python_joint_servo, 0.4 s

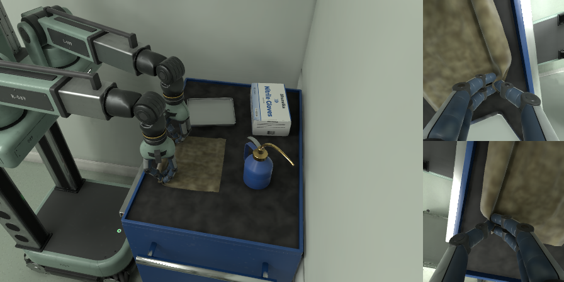R joints 7 93 97 0 -91 -27, 568 -231 20, 2 0 -100, 94 35 2, 0, tips 0 -7 146, 12 4 148, -12 5 148. L joints -24 92 146 0 -91 4, 569 -66 19, 2 -1 -100, -94 35 -2, 0, tips 0 9 146, 12 -4 147, -12 -2 147. Torso joints 692. Camera 821 -793 733, -14 71 -69, 98 19 0
right.servo_j([0.120, 1.615, 0.097, 0.007, -1.596, -0.474])
right.gripper.move(0.000)
right.move_thumb(0.000, -0.007, 0.146)
right.move_index(0.012, 0.004, 0.148)
right.move_middle(-0.012, 0.005, 0.148)
left.servo_j([-0.426, 1.609, 0.146, 0.001, -1.591, 0.073])
left.gripper.move(0.000)
left.move_thumb(0.000, 0.009, 0.146)
left.move_index(0.012, -0.004, 0.147)
left.move_middle(-0.012, -0.002, 0.147)
torso.move(0.692)

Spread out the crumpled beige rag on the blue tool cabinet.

right.servo_j([0.123, 1.614, 0.095, 0.005, -1.601, -0.476])
right.move_thumb(0.000, 0.011, 0.138)
right.move_index(0.012, -0.010, 0.141)
right.move_middle(-0.012, -0.009, 0.141)
left.servo_j([-0.428, 1.609, 0.142, 0.002, -1.592, 0.075])
left.move_thumb(0.000, -0.007, 0.138)
left.move_index(0.012, 0.008, 0.141)
left.move_middle(-0.012, 0.012, 0.140)
